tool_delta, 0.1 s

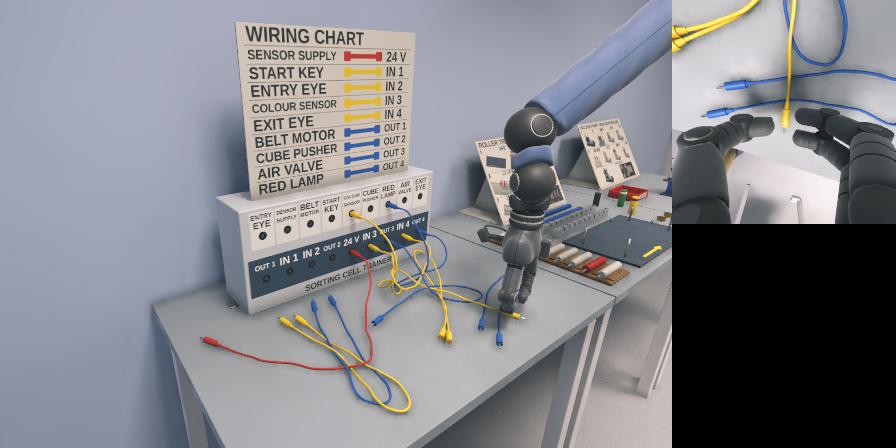R 365 458 723, 0 100 0, 57 0 82, 22, tips 0 -23 158, 15 22 160, -15 22 160. Base. Camera 493, 0 36 93, 100 1 0

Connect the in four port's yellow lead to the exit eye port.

R493504515500500501495t500502500i500496500m500496500 B500500500
